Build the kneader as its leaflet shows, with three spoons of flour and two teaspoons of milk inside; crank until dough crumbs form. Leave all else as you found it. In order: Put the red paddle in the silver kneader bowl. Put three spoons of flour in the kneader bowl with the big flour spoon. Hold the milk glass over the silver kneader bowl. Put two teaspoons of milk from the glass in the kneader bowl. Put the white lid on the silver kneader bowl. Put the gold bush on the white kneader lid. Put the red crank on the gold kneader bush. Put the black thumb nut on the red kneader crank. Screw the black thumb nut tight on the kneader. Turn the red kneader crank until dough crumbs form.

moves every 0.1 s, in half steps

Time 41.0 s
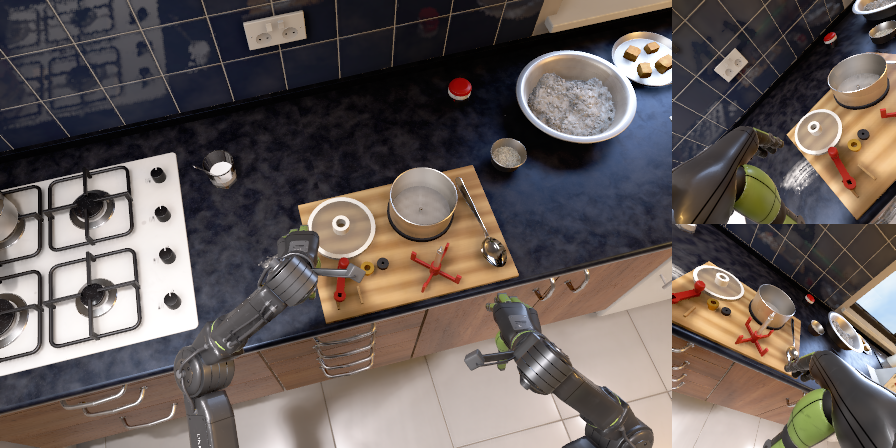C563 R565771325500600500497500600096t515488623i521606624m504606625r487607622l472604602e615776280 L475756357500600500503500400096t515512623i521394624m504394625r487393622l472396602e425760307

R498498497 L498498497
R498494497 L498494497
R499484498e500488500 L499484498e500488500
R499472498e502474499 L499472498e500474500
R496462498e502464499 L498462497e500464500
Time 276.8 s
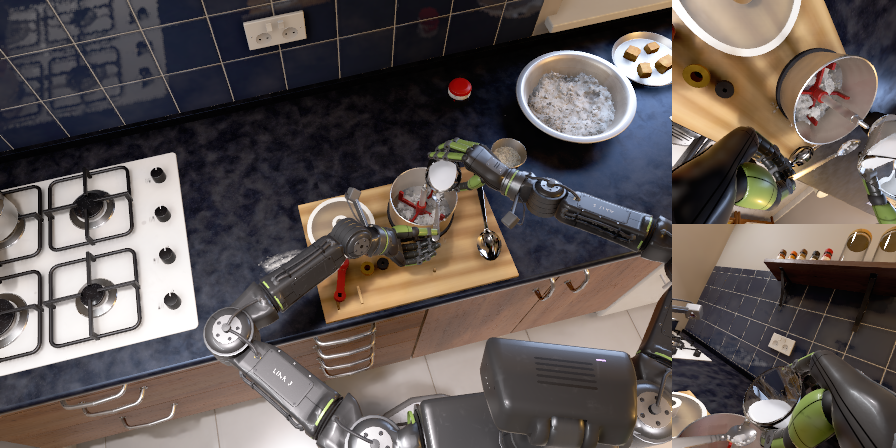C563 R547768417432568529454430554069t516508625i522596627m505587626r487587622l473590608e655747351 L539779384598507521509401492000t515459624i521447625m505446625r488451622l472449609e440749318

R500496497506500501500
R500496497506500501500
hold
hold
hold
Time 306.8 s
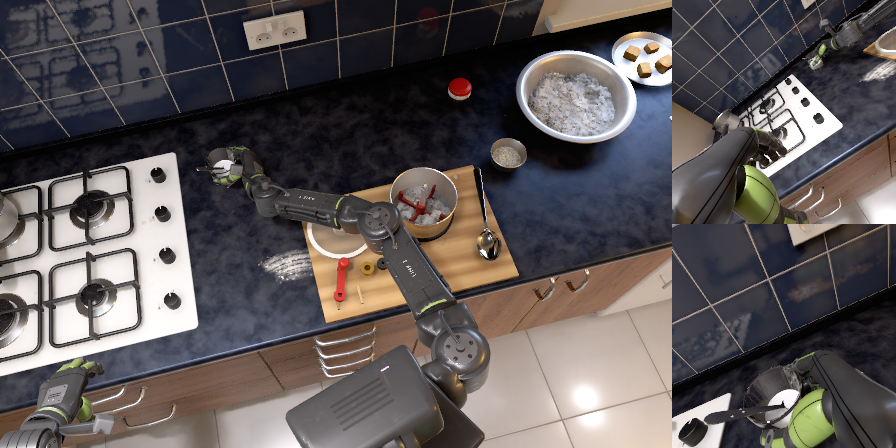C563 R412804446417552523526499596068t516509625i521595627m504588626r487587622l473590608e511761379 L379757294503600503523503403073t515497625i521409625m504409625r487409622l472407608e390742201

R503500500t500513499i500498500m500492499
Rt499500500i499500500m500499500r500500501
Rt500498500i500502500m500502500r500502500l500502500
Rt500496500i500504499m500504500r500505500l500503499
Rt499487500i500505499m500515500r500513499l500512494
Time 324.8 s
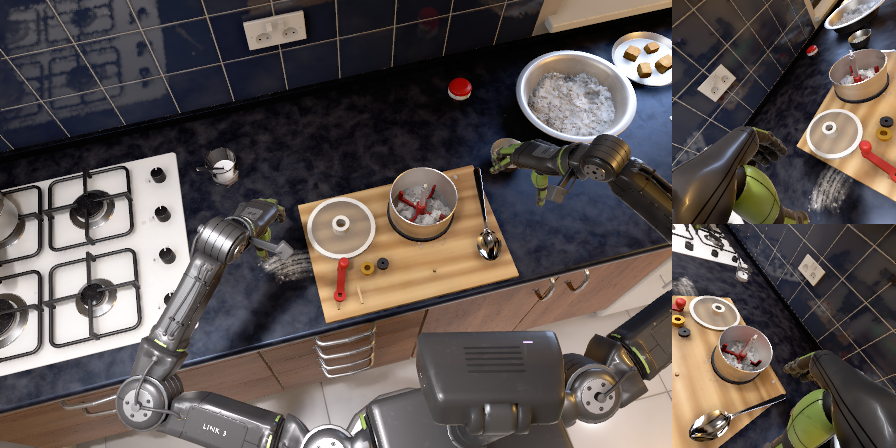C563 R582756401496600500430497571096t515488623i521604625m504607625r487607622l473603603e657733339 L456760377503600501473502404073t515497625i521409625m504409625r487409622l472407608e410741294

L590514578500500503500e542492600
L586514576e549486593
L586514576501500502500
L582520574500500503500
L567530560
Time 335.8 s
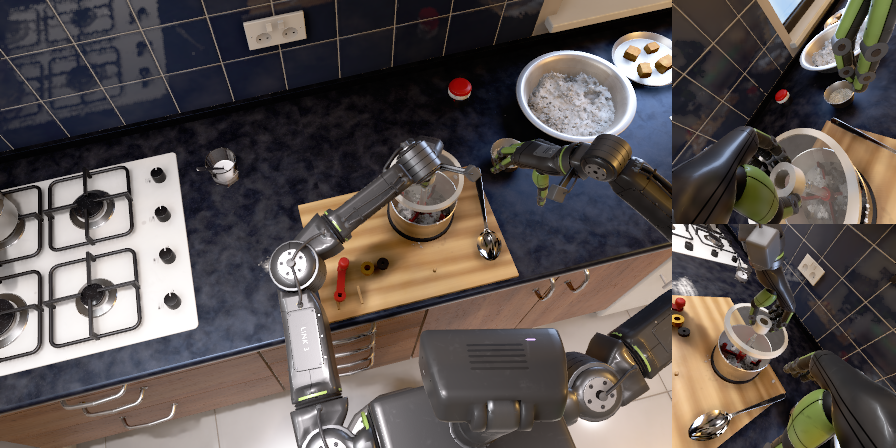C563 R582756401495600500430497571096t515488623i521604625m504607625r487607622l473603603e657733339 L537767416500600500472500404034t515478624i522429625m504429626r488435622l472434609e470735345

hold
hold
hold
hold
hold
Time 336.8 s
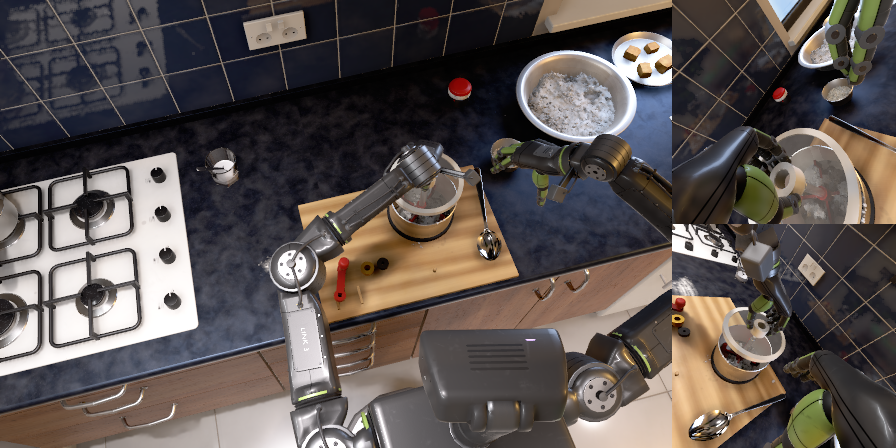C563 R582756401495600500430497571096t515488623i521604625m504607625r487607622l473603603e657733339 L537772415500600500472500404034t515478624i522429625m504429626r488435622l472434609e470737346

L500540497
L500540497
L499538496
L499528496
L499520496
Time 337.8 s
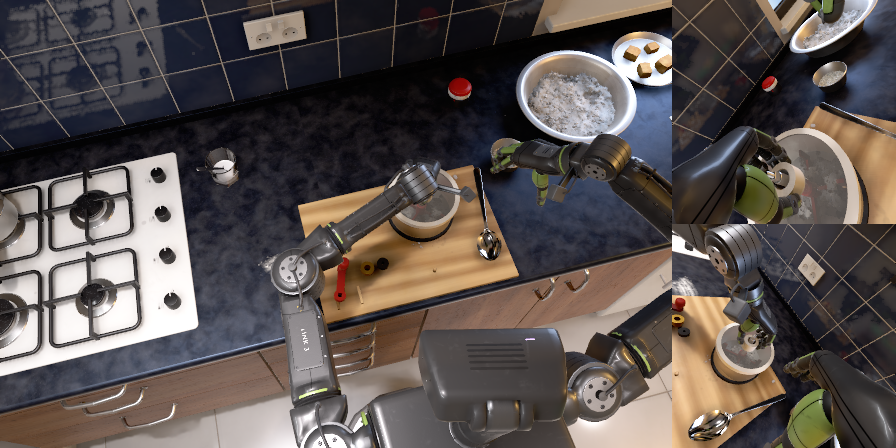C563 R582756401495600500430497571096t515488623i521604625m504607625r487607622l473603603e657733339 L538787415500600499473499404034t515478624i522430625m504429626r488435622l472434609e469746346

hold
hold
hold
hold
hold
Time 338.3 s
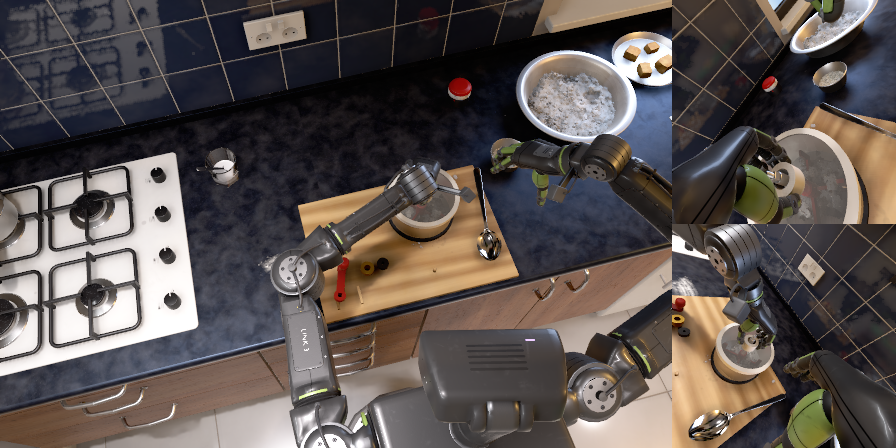C563 R582756401495600500430497571096t515488623i521604625m504607625r487607622l473603603e657733339 L538787415500600500473500404034t515478624i522430625m504429626r488435622l472434609e469746346

hold
hold
hold
L499510496e500500500
L499516496e499504498
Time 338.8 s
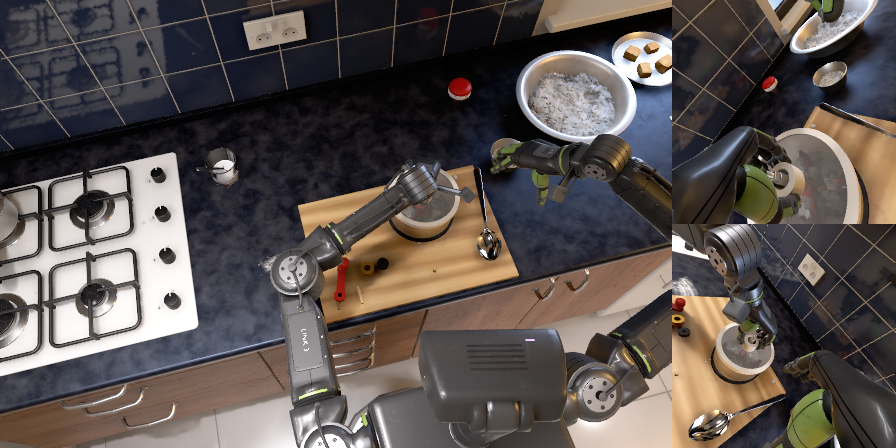C563 R582756401495600500430497571096t515488623i521604625m504607625r487607622l473603603e657733339 L538787415500600500473500404033t515478624i522430625m504429625r488435622l472434609e469745346

L498522497e499508498
L499530498
L499536498t503472491m500511497
L499540496
L498542497
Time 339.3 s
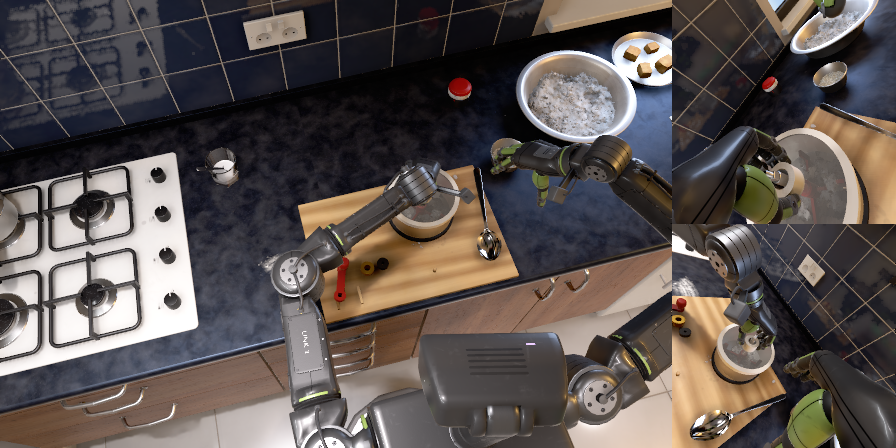C563 R582756401495600500430496571096t515488623i521604625m504607625r487607622l473603603e657733339 L538788415500600501473501404033t514478624i521430625m503429625r488435622l472434609e470746346

hold
hold
hold
hold
L498528497
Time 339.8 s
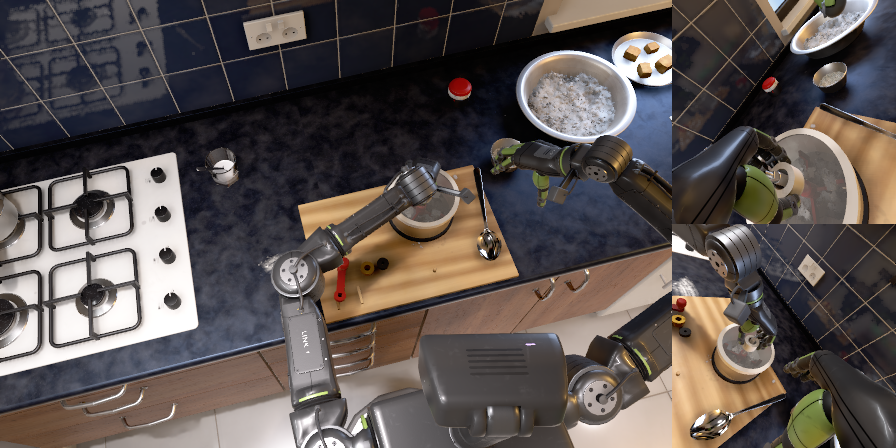C563 R582756401495600500430496571096t515488623i521604625m504607625r487607622l473603603e657733339 L538788415500600501473501404033t514478624i521430625m503429625r488435622l472434609e470746346

L498516497
L498504497
L498494497
L499492496
hold
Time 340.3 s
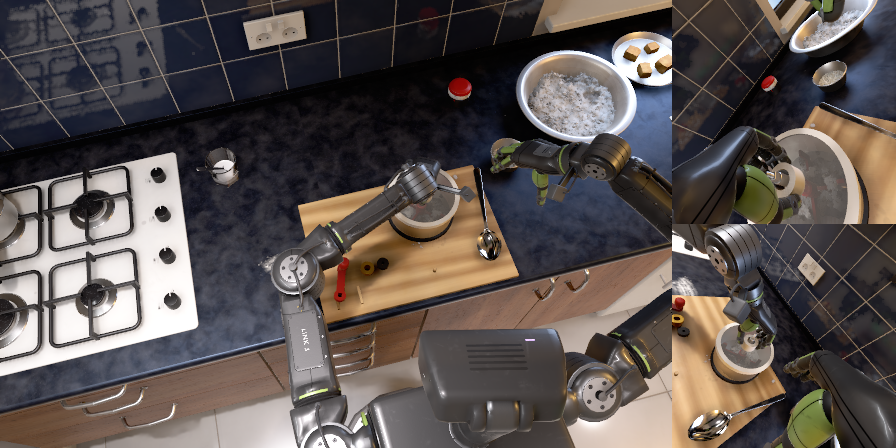C563 R582756402495600500430497571096t515488623i521604625m504607625r487607622l473603603e657733339 L538788415499600499473499404034t515478624i521430625m503429625r488435622l472434609e469745346

hold
hold
hold
hold
hold
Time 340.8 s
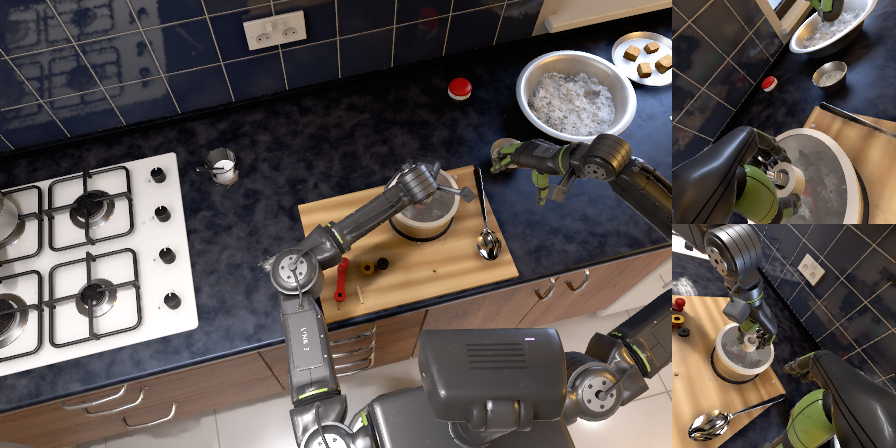C563 R582756401495600500430497571096t515488623i521604625m504607625r487607622l473603603e657733339 L538787415500600499472499404033t515478624i521430625m503429626r488435622l472434609e469745346

hold
hold
hold
hold
hold
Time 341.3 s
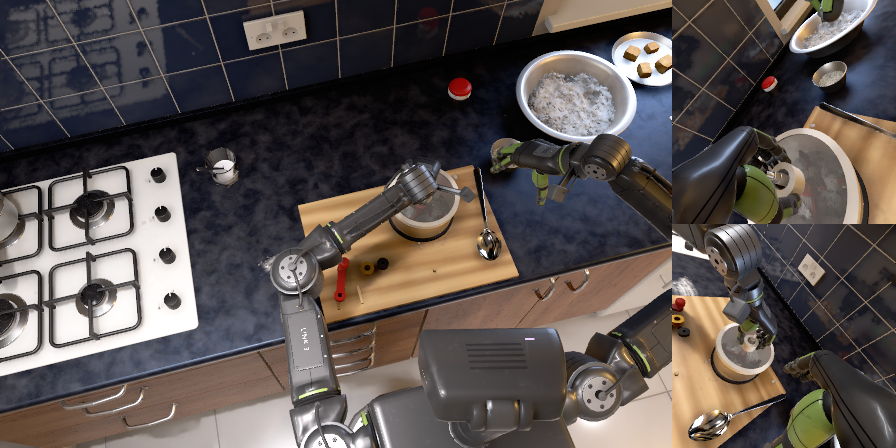C563 R582756401495600500430497571096t515488623i521604625m504607625r487607622l473603603e657733339 L538787415500600499472499404033t515478624i521430625m503429626r488435622l472434609e469745346

hold
hold
hold
hold
Lt502472492
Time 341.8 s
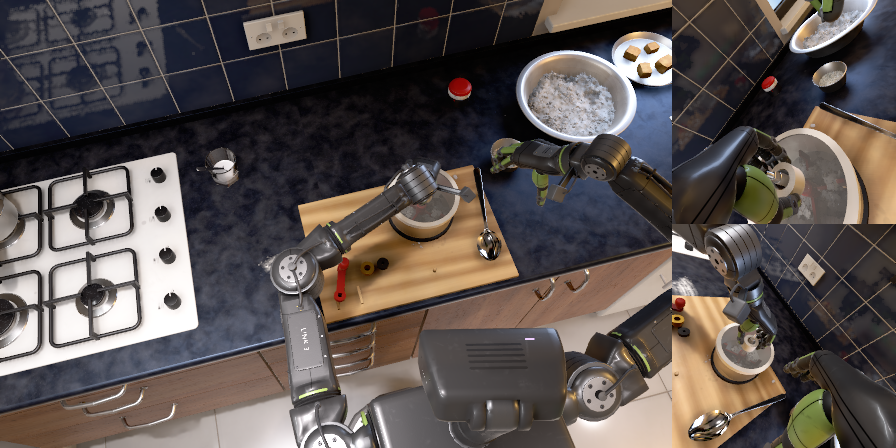C563 R582756401495600500430497571096t515488623i521604625m504607625r487607622l473603603e657733339 L538787415500600499472499404033t515478624i521430625m503429626r488435622l472434609e469745346

hold
hold
hold
hold
hold
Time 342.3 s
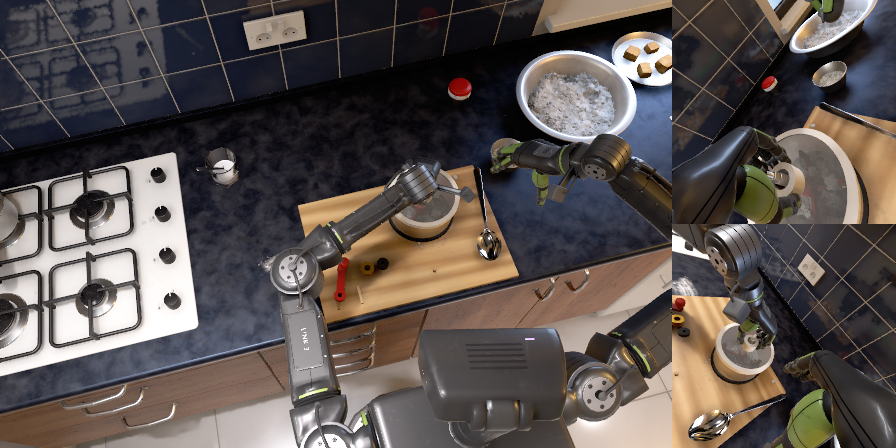C563 R582756401495600500430497571096t515488623i521604625m504607625r487607622l473603603e657733339 L538787415500600499473499404033t515478624i521430625m503429626r488435622l472434609e469745346

hold
hold
hold
hold
hold
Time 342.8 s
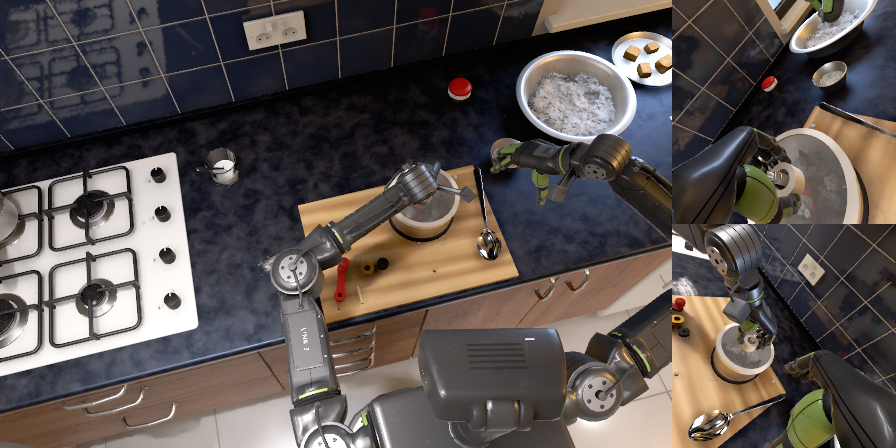C563 R582756401495600500430497571096t515488623i521604625m504607625r487607622l473603603e657733339 L538787415500600499473499404033t515478624i521430625m503429626r488435622l472434609e469745346

hold
hold
hold
L498500497
L498504497t501479494i499511497m501509497
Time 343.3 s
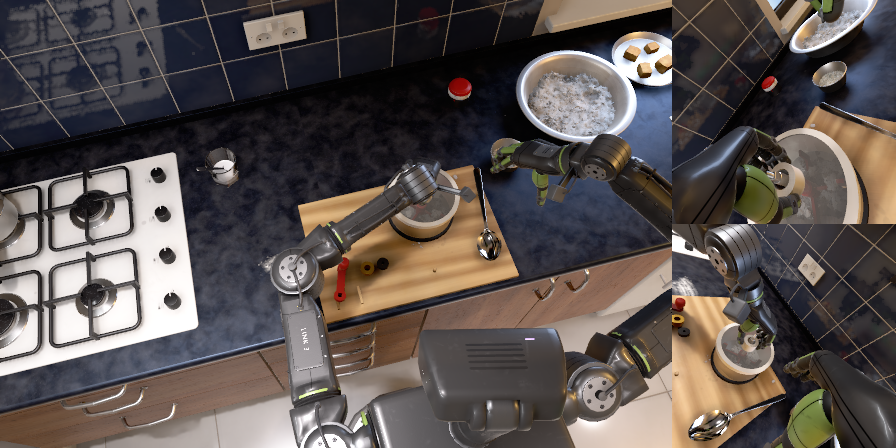C563 R582756401495600500430497571096t515488623i521604625m504607625r487607622l473603603e657733339 L538788415500600500472499404033t515478624i521430625m503429626r488435622l472434609e469745346

L498504497t500493498i500504499m500503499
Lt500501500i500499500m500499500r500499500l500499500
Lt500503500i500497500m500497500r500496500l500496500
Lt500504500i500495500m500495500r500494500l500494500
Lt501516500i500483500m500483500r500479500l499479500
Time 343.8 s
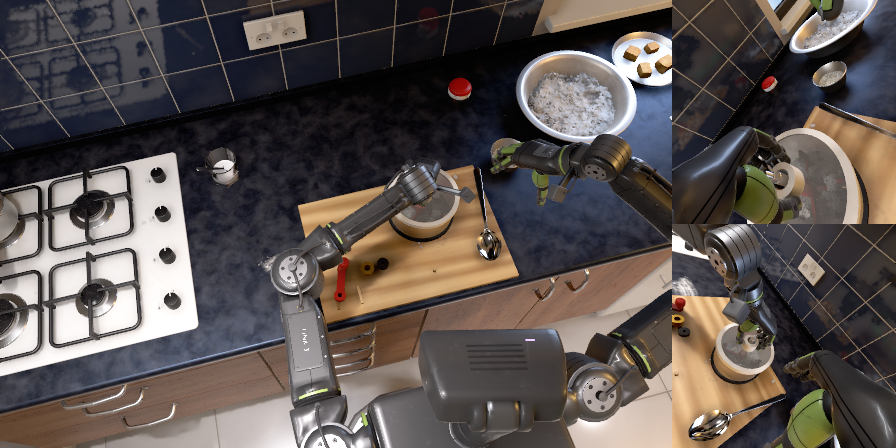C563 R582756401495600500430497571096t515488623i521604625m504607625r487607622l473603603e657733339 L538788415500600500472500404039t514481624i521426625m503427625r488432622l472430609e469745346

Lt501518500i500479500m501478500r500480500l499478499
Lt500513500i500479499m501478499l501484498
Lt500504500i500492500m502484499r500492500
Li500502500m501490499r500496500l501498499
Li500506501
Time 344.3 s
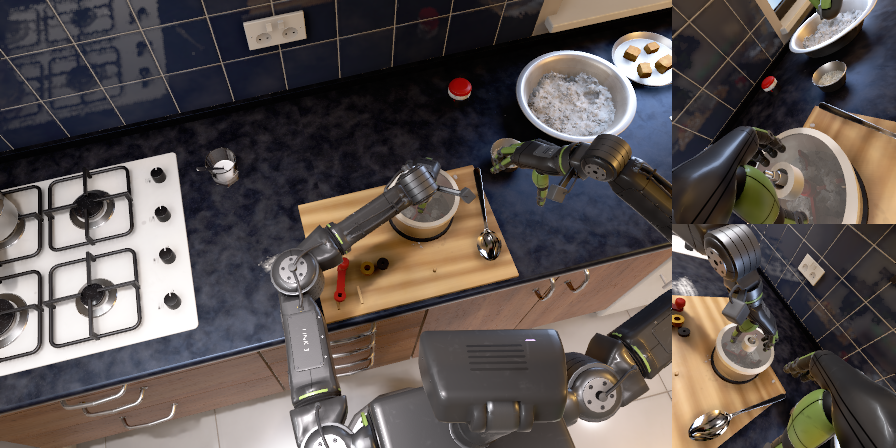C563 R582756401495600500430497571096t515488623i521604625m504607625r487607622l473603603e657733339 L538788415500600500472500404079t515497624i521405625m505402624r487410622l473408608e469746346

Lm500498500
Lt500498500m500500501
Lt500490501i499506501m499505502
Lt501483500i499510501m499508501
Lt501480499i500511501m500509501
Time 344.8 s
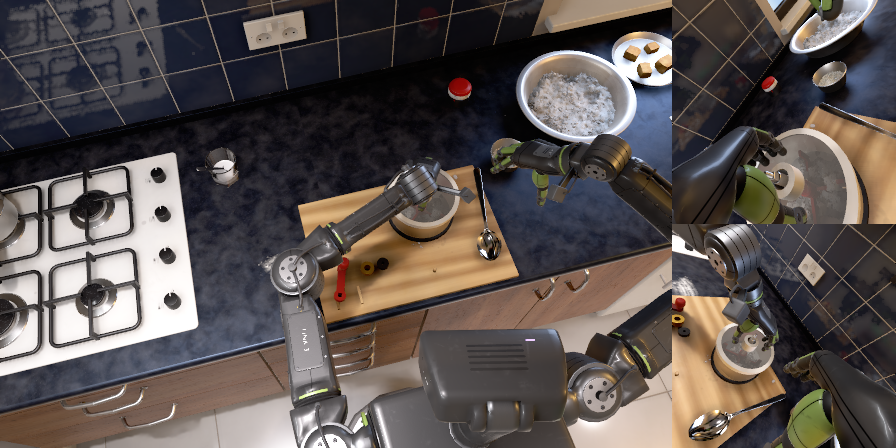C563 R582756401495600500430497571096t515488623i521604625m504607625r487607622l473603603e657733339 L538788415500600500472500404069t515490625i521411626m504402625r487409622l473407608e469745346

Lt501486499i500509500m500508500
Lt500496500i500506500m500507500
Ri501502499r500495501 Lt500492498i500512499m500508500r500510500l500510502
Rm501500500r500471499l501485506 Lt500490498i500512499m500507500r500511500l500511502
Ri502502499r502440477l504455502 Lt500489498i500512499m500506500r500510500l500510501
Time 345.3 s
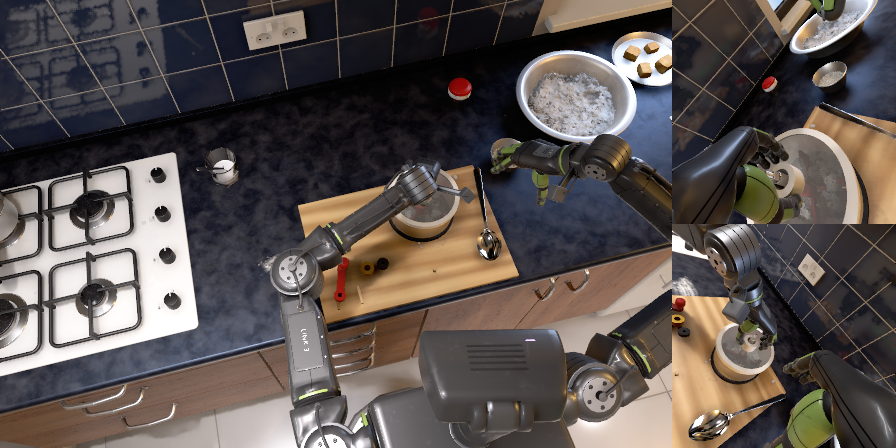C563 R582756401495600500430497571096t515488623i522603625m505607625r487596623l473600604e657733339 L538788415500600500472500404046t516478624i521421625m504415625r487417622l473416609e469745346

Ri502503499m502500500r503443451l507439477 Lt500488498i500509499m500506500r500507500l500506500
Rr499470451l505455454 Lt501488497i500507499m500507499r500506500l500505500
Rr500493471l502484460 Lt501487497i500505499m500508499r500505500l500504500
Rr501499493l500499479 Li500505499l500503500
Rr501500498l501500496 Lt500486497i500506499m500503500r500503500l500503500
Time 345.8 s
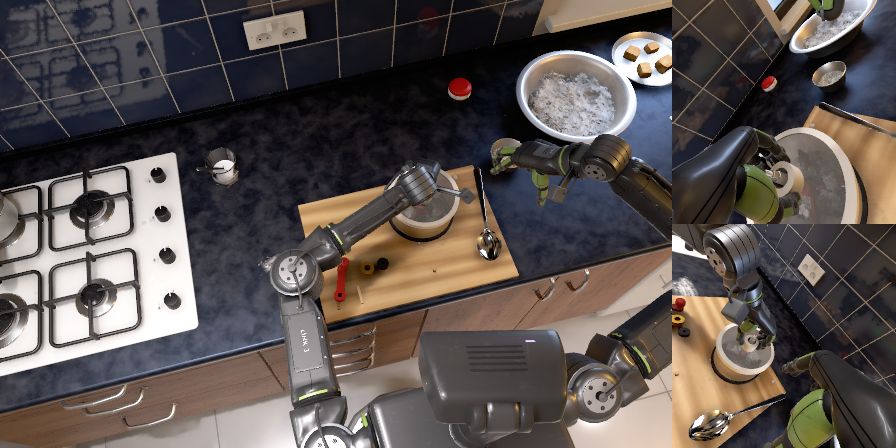C563 R582756401495600500430497571096t515488623i523603625m506606625r489540570l478539563e657733339 L538788415500600500472500404037t516477624i521427625m504422624r488426622l472424609e469746346

Rr501500498l501500498 Lt500489498
Lt500492499i500504500m500500501
Rr500500498 L497486500t500495499i500502500
Rr500500498l500500499 L497458500t500497499i500501500m500498500
L497432500t499498500i500501500
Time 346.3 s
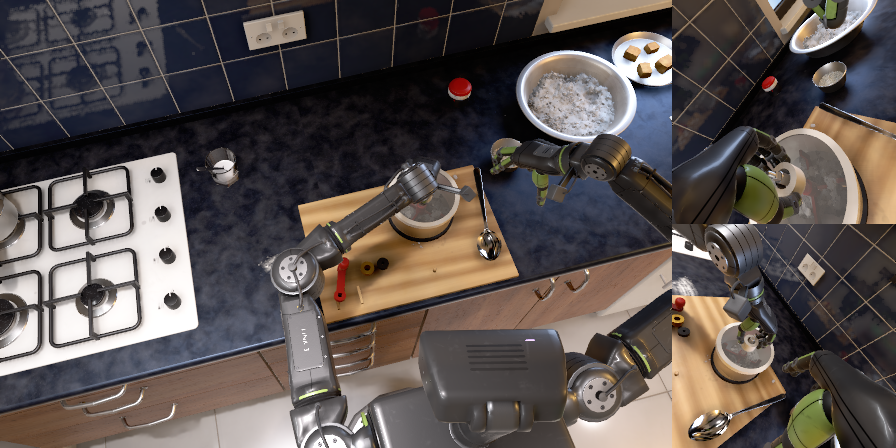C563 R582756402495600500430497571096t515488623i523603625m506606625r490540567l479539560e657733339 L538785415499600499473499404038t516478624i521427625m504423625r488428622l472426609e469744346

L499422498t499498500
L476434483498500497500t499510501i500494501r500492500l500493500e484466494
L434450459495500493500t500522500i500482500m500488500r500483500l500484499e430476478
R475500489500502500500t500507502i500499500m500498500 L399460445497500492500m500488501r500486500
R431502473500508497500t500511503i500497501m500496501r500501498l500501498 L388466440497500492500t500512500r500489499
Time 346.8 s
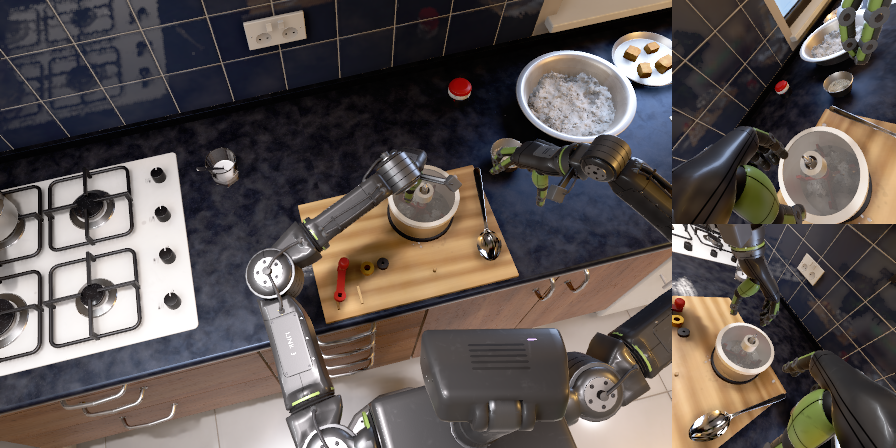C563 R580756401495600500430497572096t515489623i523602625m506606625r490540566l479539560e656733340 L526769409503600498473498404066t515493624i521413626m504412625r487414622l472412609e456737341

R404502463500512497500t500508501i500497500m500494500r500501500l500501500 L388468440495500493500m500497500
R399504462500512497500i501499499m500495500 L391472440495500493500
R402504462499512498500t500502499i501493499m500489500r500500501l500500501e444460545 L394474441498500494500r500499500
R403504461499514498500t500504500m500495500e437456545 L395478440499500496500e418504426
R405504460502514499500t500505500i500496498m500488500e428458544 L394480438500500497500e421504421
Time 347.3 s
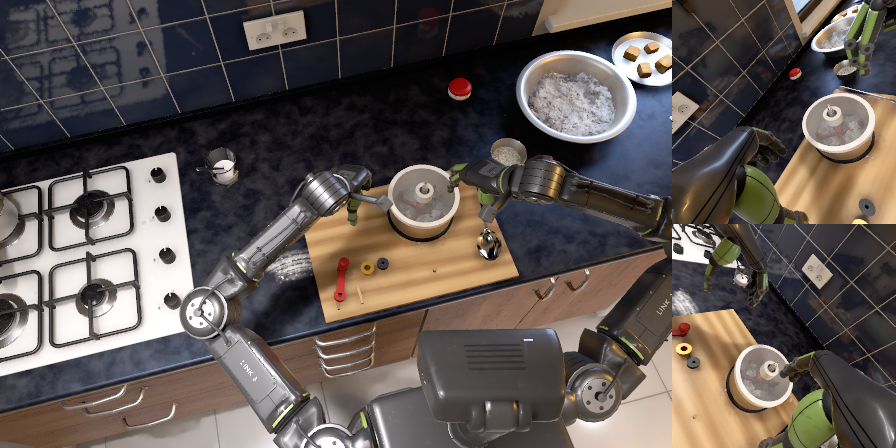C563 R553758392498600500439499579079t515499624i524592626m506594625r490541566l478539560e643723352 L496762394509600496473499404073t515498625i521410625m504409625r487409621l472410609e430739325

R403504461502512499500t500506500i500494499m500495500e418458544 L394480438502500499500e429506415
R403506461499512498500t500512500i500490500m500489500e409460541 L394484438502500499500
R404508463499512498500t500508500i500497500m500498500r500500499l501500499e402462535 L394486438503500500500
R410514464500512500500t500503500i500497500m500496500r500499500l501500500 L393488439502500503500
R417522466502510499500t500504500i500496500m500495500 L393486439503500505500
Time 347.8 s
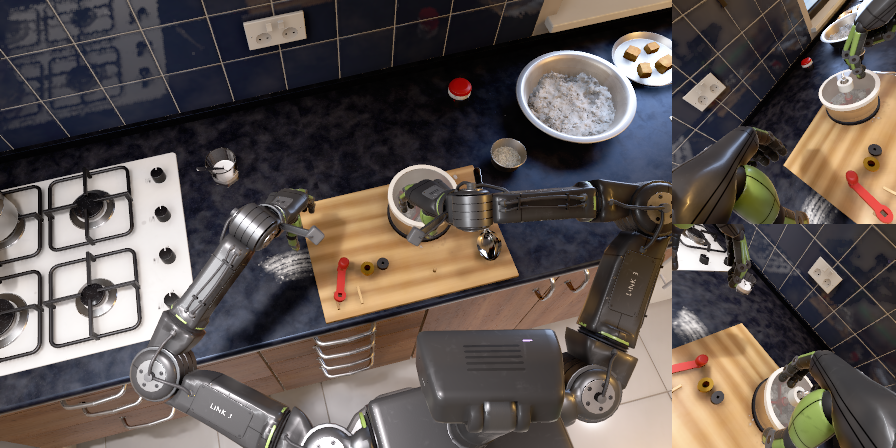C563 R527760382499600500449500586060t515510624i524585626m506585625r490540566l479539559e618712363 L466758378509600499473502404073t515498625i521410625m504409625r487409621l472410609e413741300

R429540472m500495500 L395488440502502506500
R442554480500502500500i500495500m500495500 L398492440503502508500
R451566486t500501500i500499500m500499500 L425496453502500506500
R453572487t500508499i500496499m500495499r500501498l500500499e438524517 L469498478
R456574487t500502500i500499500m500498500r500501500l500499500e439526514 L497498495
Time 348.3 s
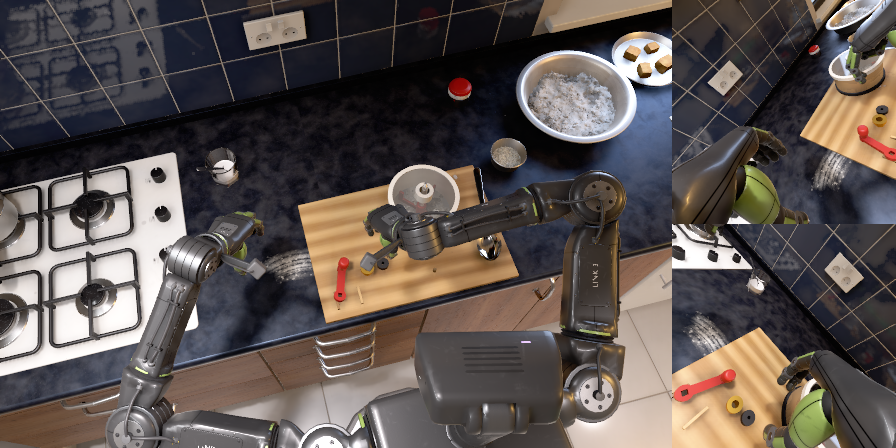C563 R509776377501600500451500587048t515515624i524578625m506579625r490540566l479539560e597716369 L443757366505600502472503404073t515498625i521410625m504409625r487409621l472410609e407743280

R461572486t500507499i500495499m500495499r500500499l500500499e440534513
R471556487t499498500i500501500m500501500r500500501l500500501e455530510
R489526491i500501500
hold
hold
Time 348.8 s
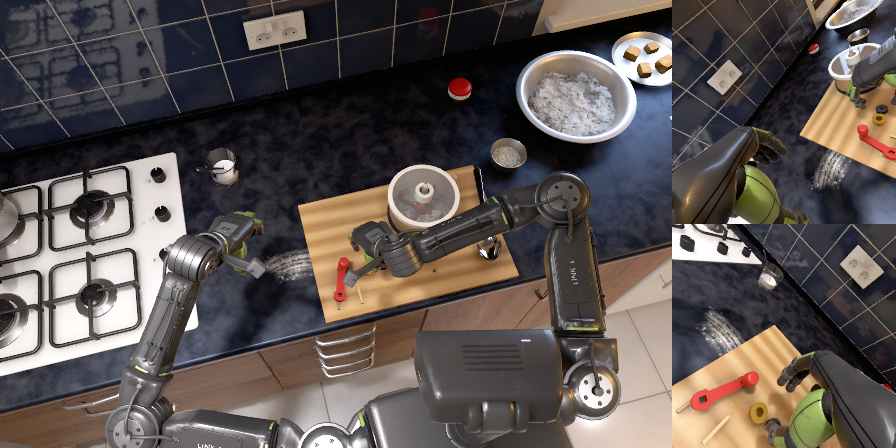C563 R503788375500600500451500587046t515516624i524577625m506577625r490540566l479539560e588721371 L443757366504600502472503404073t515498625i521410625m504409625r487409621l472410609e407743280

hold
hold
L503498500
L504498502
hold
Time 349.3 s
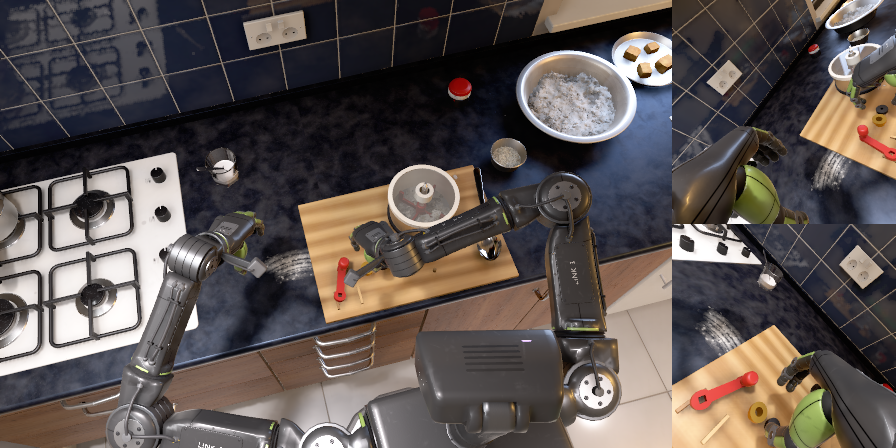C563 R503788375500600500451500587047t515516624i524578625m506578625r490540566l479539560e588721371 L443757366504600502472503404073t515498625i521410625m504409625r487409621l472410609e407743281

hold
hold
R504522502500502500500
R502548503
R502554503
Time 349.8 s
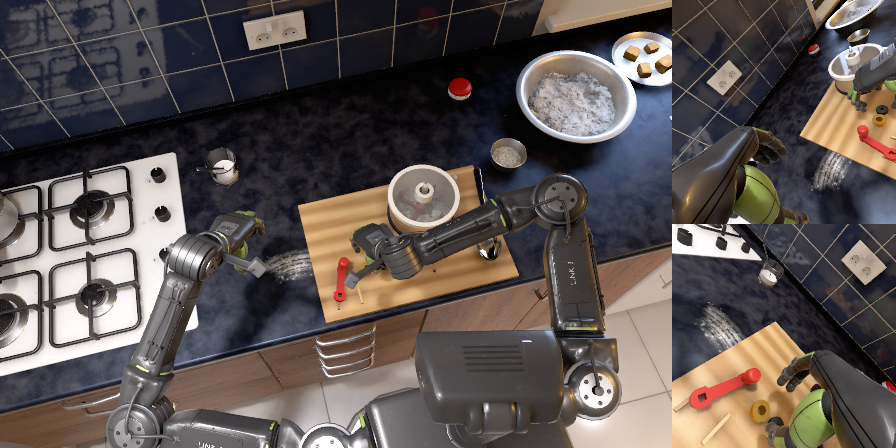C563 R503794376501600500452500588047t515516624i524578625m506578625r490540566l479539560e588724372 L444757366504600502472503404073t515498625i521410625m504409625r487409621l472410609e407743281

R501548502
R501540502
R503532500e495518503
R504528499e494514502
R502526499e491516501
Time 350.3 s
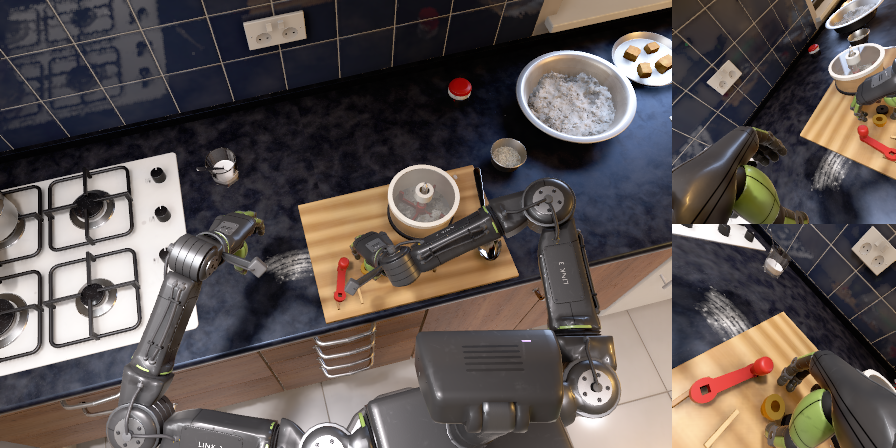C563 R503805377500600500452500588047t515516624i524578625m506578625r490540566l479539560e586731374 L443757366504600502472503404073t515498625i521410625m504409625r487409621l472410609e407743281

R502516499e497512502
R502504499e498504501
hold
hold
hold
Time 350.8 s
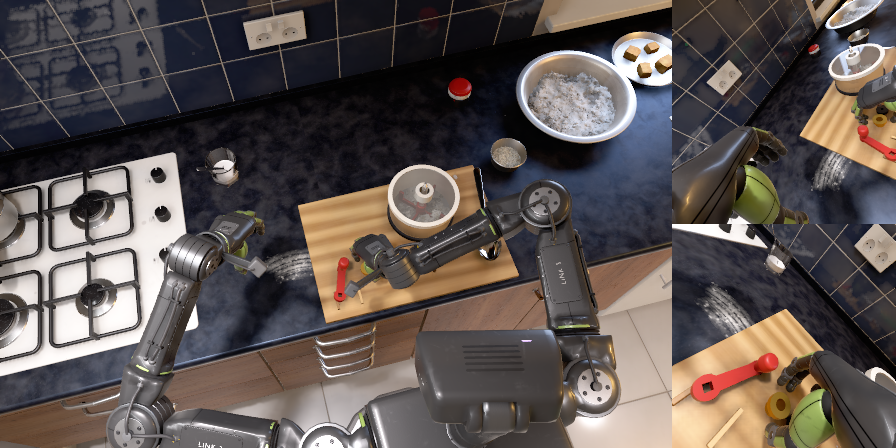C563 R503807377500600500452500588047t515516624i524578625m506578625r490540566l479539560e585732374 L444757366504600502472503404073t515498625i521410625m504409625r487409621l472410609e407743281

hold
Rt500505500i500496500m500496500
hold
Rt500505500i500495500m500496500
Rt500504500i500496500m500496500
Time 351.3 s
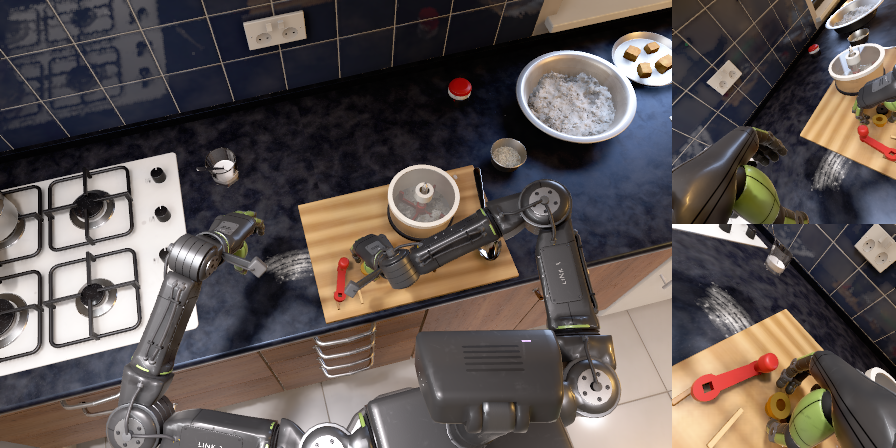C563 R503807377500600500452500588038t515520624i524573625m506574625r490540566l479539560e585732374 L443757366504600502472503404073t515498625i521410625m504409625r487409621l472410609e407743281

Rt500503500i500496500m500496500
Rt500503500i500496500m500496500
Rt500504500i500496500m500496500
Ri500496500m500496500
Rt500504500i500496500m500496500
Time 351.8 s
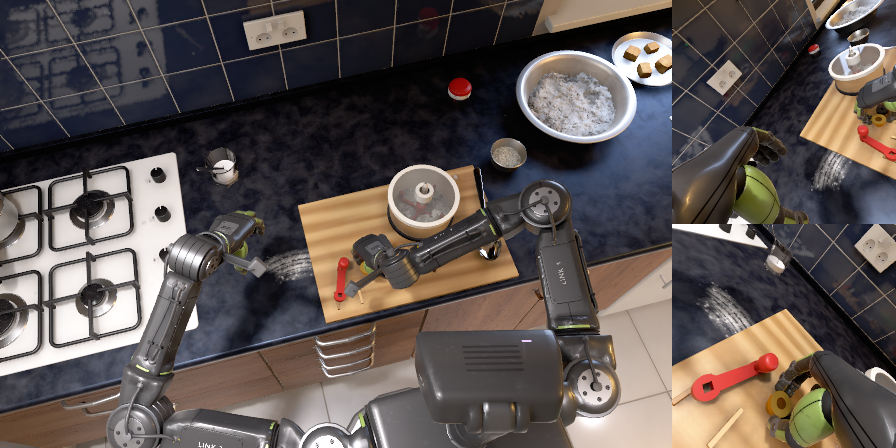C563 R503807376500600500452500588028t515525624i524567625m506568625r490540566l479539560e585732374 L443757366504600502472503404073t515498625i521410625m504409625r487409621l472410609e407743281

Rt500499500i500498500m500501500
Rt500505499m500498499r500500499l500500499
Rt501511498i499497499m500496499r500500497l500500497
Rt501515496i499494498m500494498
Rm500494498r500500497l501500497
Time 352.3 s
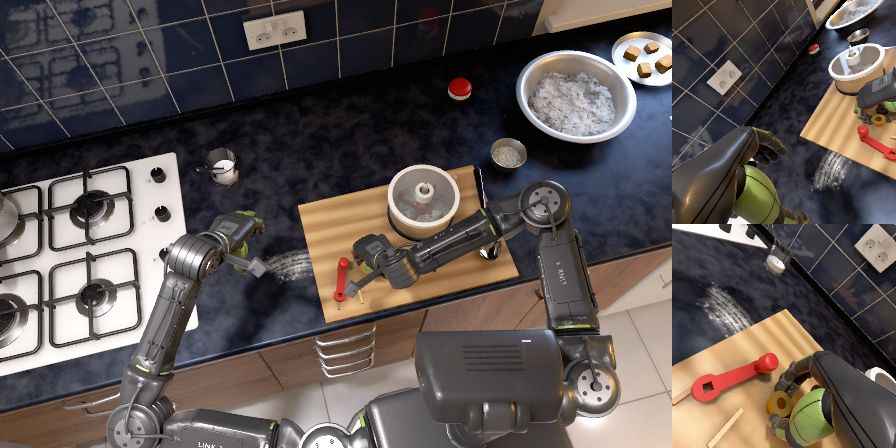C563 R503807376500600500452500588025t515526624i524566625m506567625r490540564l479539558e585732374 L444757366504600502472503404073t515498625i521410625m504409625r487409621l472410609e407743281

Rt501514496i499493498m500492497r500500497l501501497
R502490499t501513497
R502474499r500500497l500500498
R503454500l500500498
R503438500m499493498r500500497l500500498
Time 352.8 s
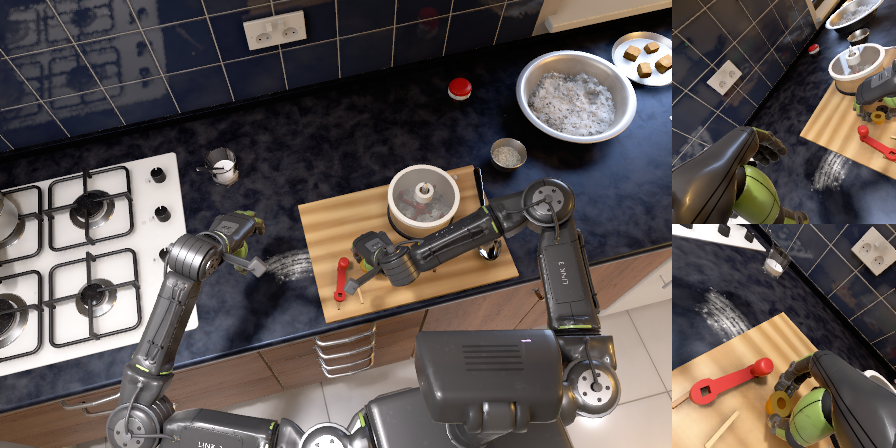C563 R503802377500600500452500588025t515526624i524566625m507567625r491540560l479540554e586730373 L443757366504600502472503404073t515498625i521410625m504409625r487409621l472410609e407743281

R503422498e512454489
R503404498r499501498l500501498e514444485
R502394499498500501500e514442482
R503394500
R514414510r500501499l500501499
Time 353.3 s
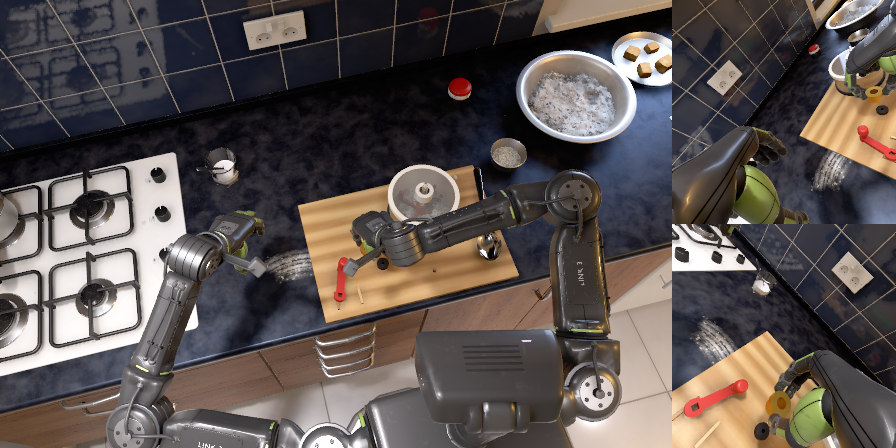C563 R503777377500600500452500588025t515527624i524566625m506566625r490541557l478541552e591716369 L443757366504600502472503404073t515498625i521410625m504409625r487409621l472410609e407743281

R529440531
R544464552
R558484567r500502499
R566496575e565516498
R570500578e564520496
